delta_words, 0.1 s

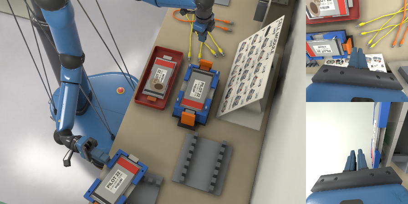R -203 1546 607, 83 -18 -53, 9 98 -19, 10. L 189 1482 1132, 5 100 -3, 56 0 83, 4. Base. Camera 1677, -1 87 48, 100 2 0

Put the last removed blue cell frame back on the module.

R left 37 down 30 near 10 tipaway 8 cw 1 tipleft 4 L right 0 open 3 B500500500
